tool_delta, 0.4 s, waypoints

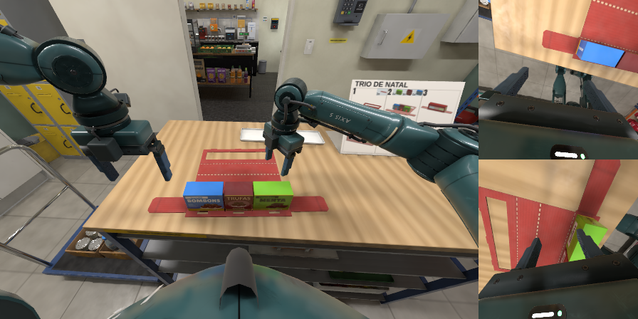R 115 336 362, 0 100 0, 46 0 -89, 70. L -218 256 241, 0 100 0, 100 0 0, 110. Base. Head 0 41. Camera 447, 0 66 75, 100 0 0

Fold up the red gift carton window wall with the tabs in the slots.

R539453510500500447500 L500500500 B500500500
